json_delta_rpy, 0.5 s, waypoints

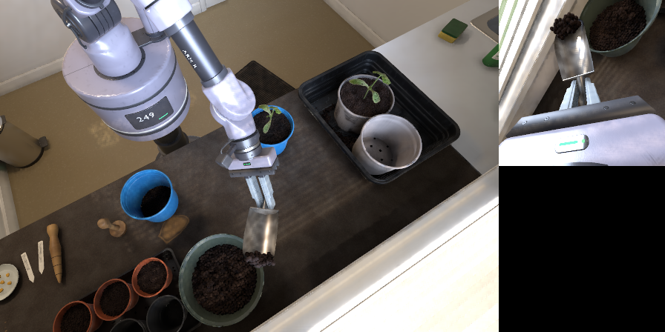R 638 155 1074, 66 -8 -75, -55 -73 -40, 17. Camera 780 52 1712, -36 17 -92, 50 86 -4

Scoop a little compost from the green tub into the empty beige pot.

{"arm": {"position": {"x": -20.5, "y": 95.7, "z": 12.6}, "rotation": {"roll": 2.7, "pitch": 1.2, "yaw": 21.0}, "grip": 0.00}}
